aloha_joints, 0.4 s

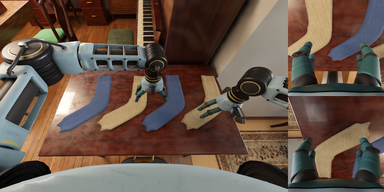R joints 101 88 -117 130 80 -77 -47, 343 -326 210, 0 0 -100, 0 100 0, 112, tips 19 -66 131, 19 66 131, -19 66 131, -19 -66 131. L joints 89 12 -97 94 -92 83 -7, 410 -34 238, 0 0 -100, 0 -100 0, 112, tips 19 66 131, 19 -66 131, -19 -66 131, -19 66 131. Torso joints 692. Base. Head 0 58. Camera 122 -2 707, 53 0 -85, 0 -100 0
[1.545, 0.202, -1.694, 1.648, -1.607, 1.445, -0.120, 1.00, 0.019, 0.066, 0.131, 0.019, -0.066, 0.131, -0.019, -0.066, 0.131, -0.019, 0.066, 0.131, 1.761, 1.532, -2.047, 2.276, 1.388, -1.349, -0.812, 1.00, 0.019, -0.066, 0.131, 0.019, 0.066, 0.131, -0.019, 0.066, 0.131, -0.019, -0.066, 0.131, 0.692, 0.000, 0.000, 0.000, 0.000, 1.013]

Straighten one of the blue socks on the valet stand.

[1.538, 0.215, -1.703, 1.718, -1.623, 1.440, 0.059, 0.72, 0.019, 0.046, 0.131, 0.019, -0.047, 0.132, -0.019, -0.047, 0.132, -0.019, 0.047, 0.132, 1.742, 1.311, -2.013, 2.122, 1.465, -1.315, -1.042, 0.72, 0.019, -0.045, 0.131, 0.019, 0.047, 0.131, -0.019, 0.047, 0.131, -0.019, -0.047, 0.131, 0.692, 0.000, 0.000, 0.000, 0.000, 1.013]
